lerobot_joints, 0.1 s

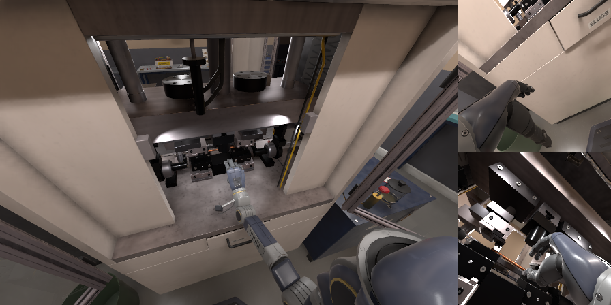R joints 11 9 -22 69 19 36 -17, 628 -153 990, 97 0 -24, 24 1 97, 25, tips 15 27 124, 24 67 126, 6 66 126, -10 40 66, -22 39 59. L joints 1 -53 -6 86 25 19 -23, 169 172 697, 23 0 -97, -97 -8 -23, 96, tips 15 12 123, 21 -106 124, 4 -106 125, -13 -107 122, -28 -104 102. Torso joints 655. Base. Head -15 40. Camera 113 -22 1526, 74 -20 -64, -26 -97 0
{"right_j1.pos": 10.7, "right_j2.pos": 8.9, "right_j3.pos": -21.9, "right_j4.pos": 69.4, "right_j5.pos": 18.8, "right_j6.pos": 36.5, "right_j7.pos": -17.0, "right_grip.pos": 26, "right_thumb_x.pos": 14.6, "right_thumb_y.pos": 26.8, "right_thumb_z.pos": 124.5, "right_index_x.pos": 23.6, "right_index_y.pos": 66.6, "right_index_z.pos": 125.7, "right_middle_x.pos": 5.9, "right_middle_y.pos": 66.4, "right_middle_z.pos": 125.6, "right_ring_x.pos": -10.1, "right_ring_y.pos": 39.9, "right_ring_z.pos": 65.8, "right_little_x.pos": -21.5, "right_little_y.pos": 39.0, "right_little_z.pos": 59.4, "left_j1.pos": 1.1, "left_j2.pos": -53.1, "left_j3.pos": -6.3, "left_j4.pos": 86.3, "left_j5.pos": 25.1, "left_j6.pos": 19.2, "left_j7.pos": -22.6, "left_grip.pos": 100, "left_thumb_x.pos": 15.0, "left_thumb_y.pos": 12.0, "left_thumb_z.pos": 123.1, "left_index_x.pos": 21.1, "left_index_y.pos": -105.7, "left_index_z.pos": 124.2, "left_middle_x.pos": 4.0, "left_middle_y.pos": -106.2, "left_middle_z.pos": 125.3, "left_ring_x.pos": -12.6, "left_ring_y.pos": -106.9, "left_ring_z.pos": 121.5, "left_little_x.pos": -28.1, "left_little_y.pos": -104.4, "left_little_z.pos": 102.2, "t1.pos": 654.5, "forward.pos": 0.0, "left.pos": 0.0, "turn_left.pos": 0.0, "pan.pos": -15.1, "tilt.pos": 40.1}

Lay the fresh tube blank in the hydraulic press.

{"right_j1.pos": 14.3, "right_j2.pos": -2.4, "right_j3.pos": -21.0, "right_j4.pos": 86.0, "right_j5.pos": 10.2, "right_j6.pos": 25.4, "right_j7.pos": -12.1, "right_grip.pos": 26, "right_thumb_x.pos": 14.6, "right_thumb_y.pos": 26.9, "right_thumb_z.pos": 124.5, "right_index_x.pos": 23.5, "right_index_y.pos": 66.4, "right_index_z.pos": 125.9, "right_middle_x.pos": 5.9, "right_middle_y.pos": 66.3, "right_middle_z.pos": 125.6, "right_ring_x.pos": -10.1, "right_ring_y.pos": 39.9, "right_ring_z.pos": 65.8, "right_little_x.pos": -21.1, "right_little_y.pos": 38.8, "right_little_z.pos": 58.9, "left_j1.pos": 1.1, "left_j2.pos": -53.1, "left_j3.pos": -6.3, "left_j4.pos": 86.3, "left_j5.pos": 25.1, "left_j6.pos": 19.2, "left_j7.pos": -22.6, "left_grip.pos": 100, "left_thumb_x.pos": 15.0, "left_thumb_y.pos": 12.0, "left_thumb_z.pos": 123.1, "left_index_x.pos": 21.1, "left_index_y.pos": -105.6, "left_index_z.pos": 124.2, "left_middle_x.pos": 4.0, "left_middle_y.pos": -106.2, "left_middle_z.pos": 125.3, "left_ring_x.pos": -12.6, "left_ring_y.pos": -106.9, "left_ring_z.pos": 121.5, "left_little_x.pos": -28.1, "left_little_y.pos": -104.4, "left_little_z.pos": 102.2, "t1.pos": 654.5, "forward.pos": 0.1, "left.pos": -0.1, "turn_left.pos": 0.0, "pan.pos": -15.1, "tilt.pos": 40.1}
